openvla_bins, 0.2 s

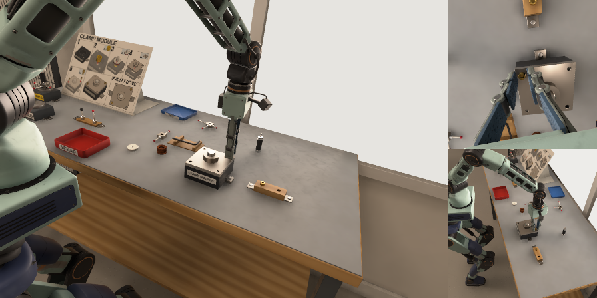R 21 2 788, -10 87 49, -27 45 -85, 21. Base. Camera 468, 11 -86 -49

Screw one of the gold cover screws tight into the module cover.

128 127 129 132 101 114 0 128 128 128
